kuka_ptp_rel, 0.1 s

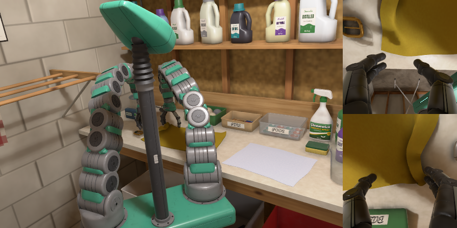R joints 21 13 -12 15 19 26 -43, 685 -271 41, 0 -1 -100, 83 56 -1, 104, tips 0 -60 146, 12 60 147, -12 62 147. L joints -44 12 11 15 -17 28 67, 585 -93 92, -3 -2 -100, -83 -56 4, 59, tips 0 39 146, 12 -38 147, -12 -37 146. Camera -921 160 701, 91 -25 -34, -30 -95 -10

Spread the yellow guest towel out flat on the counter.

R: PTP_REL {A1 0.25, A2 0.40, A3 -0.04, A4 -0.93, A5 -0.40, A6 0.78, A7 1.00}
R: GRIP(91.1)
R: SET_thumb({thumb_x 0.0, thumb_y 2.6, thumb_z 0.0})
R: SET_index({index_x 0.0, index_y -3.8, index_z -0.1})
R: SET_middle({middle_x 0.0, middle_y -4.2, middle_z 0.1})
L: GRIP(59.7)
